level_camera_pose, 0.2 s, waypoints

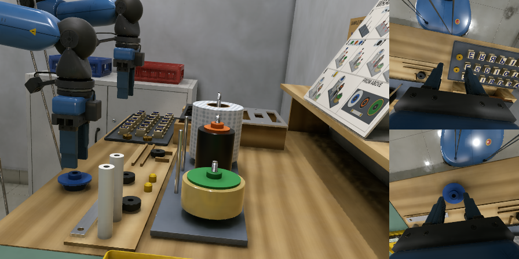R -213 240 679, 0 100 0, 7 0 100, 44. L -180 161 1021, 0 100 0, 7 0 100, 52. Base. Camera 303, 2 24 97, 100 -8 0
R447560420500600500507500600044 L455540505500600500507500600052 B500500500

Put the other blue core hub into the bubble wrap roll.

R447562420500600500507500600044
